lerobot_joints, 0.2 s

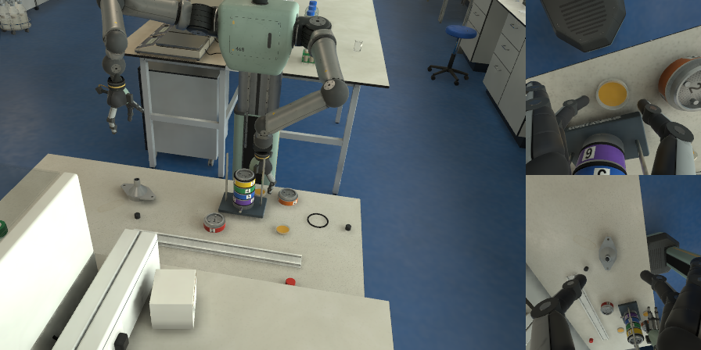R joints 125 63 -133 103 -76 13 -44, 481 -427 308, -2 0 -100, -98 18 2, 80, tips 0 -50 145, 23 103 129, 0 48 147, -23 103 129. L joints 76 21 -122 103 -57 -21 60, 382 97 37, -1 1 -100, 33 94 1, 71, tips 0 46 145, 23 -98 133, 0 -43 147, -23 -103 129. Torso joints 884. Base. Camera 1869 276 1162, -81 -9 -58, -16 98 7
{"right_j1.pos": 124.6, "right_j2.pos": 63.0, "right_j3.pos": -133.1, "right_j4.pos": 103.4, "right_j5.pos": -76.4, "right_j6.pos": 12.5, "right_j7.pos": -43.8, "right_grip.pos": 64, "right_thumb_x.pos": 0.0, "right_thumb_y.pos": -49.9, "right_thumb_z.pos": 145.0, "right_index_x.pos": 23.0, "right_index_y.pos": 102.7, "right_index_z.pos": 128.9, "right_middle_x.pos": 0.0, "right_middle_y.pos": 48.0, "right_middle_z.pos": 146.8, "right_ring_x.pos": -23.0, "right_ring_y.pos": 102.6, "right_ring_z.pos": 129.2, "left_j1.pos": 75.9, "left_j2.pos": 20.9, "left_j3.pos": -121.9, "left_j4.pos": 103.0, "left_j5.pos": -56.6, "left_j6.pos": -20.6, "left_j7.pos": 60.1, "left_grip.pos": 57, "left_thumb_x.pos": 0.0, "left_thumb_y.pos": 45.6, "left_thumb_z.pos": 145.1, "left_index_x.pos": 23.0, "left_index_y.pos": -98.2, "left_index_z.pos": 133.0, "left_middle_x.pos": 0.0, "left_middle_y.pos": -43.5, "left_middle_z.pos": 146.6, "left_ring_x.pos": -23.0, "left_ring_y.pos": -102.7, "left_ring_z.pos": 129.0, "t1.pos": 883.7, "forward.pos": 0.0, "left.pos": 0.0, "turn_left.pos": 0.0}

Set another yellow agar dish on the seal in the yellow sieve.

{"right_j1.pos": 124.6, "right_j2.pos": 63.0, "right_j3.pos": -133.1, "right_j4.pos": 103.4, "right_j5.pos": -76.4, "right_j6.pos": 12.5, "right_j7.pos": -43.8, "right_grip.pos": 64, "right_thumb_x.pos": 0.0, "right_thumb_y.pos": -49.6, "right_thumb_z.pos": 144.9, "right_index_x.pos": 23.0, "right_index_y.pos": 102.6, "right_index_z.pos": 129.3, "right_middle_x.pos": 0.0, "right_middle_y.pos": 47.9, "right_middle_z.pos": 146.7, "right_ring_x.pos": -23.0, "right_ring_y.pos": 102.2, "right_ring_z.pos": 129.1, "left_j1.pos": 74.0, "left_j2.pos": 20.4, "left_j3.pos": -122.5, "left_j4.pos": 100.7, "left_j5.pos": -54.9, "left_j6.pos": -21.5, "left_j7.pos": 58.4, "left_grip.pos": 49, "left_thumb_x.pos": 0.0, "left_thumb_y.pos": 39.6, "left_thumb_z.pos": 145.1, "left_index_x.pos": 23.0, "left_index_y.pos": -102.7, "left_index_z.pos": 128.6, "left_middle_x.pos": 0.0, "left_middle_y.pos": -37.5, "left_middle_z.pos": 146.6, "left_ring_x.pos": -23.0, "left_ring_y.pos": -103.1, "left_ring_z.pos": 129.3, "t1.pos": 883.8, "forward.pos": 0.0, "left.pos": 0.0, "turn_left.pos": 0.0}
